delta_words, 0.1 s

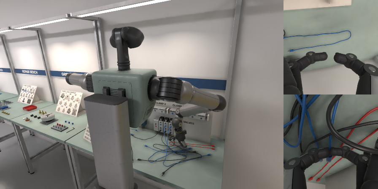R 281 770 1029, 23 96 14, -33 -5 94, 0, tips 0 -9 128, 23 94 137, 0 5 130, -23 79 145. L -343 590 1381, 5 100 4, -67 0 75, 11, tips 0 15 129, 23 -101 130, 0 -14 131, -23 -101 130. Base. Camera 793, -2 31 95, 100 5 0

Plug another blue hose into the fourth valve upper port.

R left 2 up 50 near 2 tipaway 0t500511493i500496503m500481486r500499500 L right 0 open 1t500501500i500498499m500500500r500498499 B500500500
